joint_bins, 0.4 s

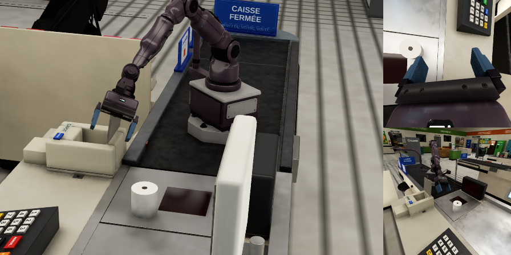R joints -15 45 4 82 51 14 86, 572 218 221, 58 41 -70, 78 -52 34, 94. Camera 1359 1662 987, -54 -73 -42, -82 58 4

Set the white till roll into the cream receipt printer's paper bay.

88 170 83 64 104 200 207 254
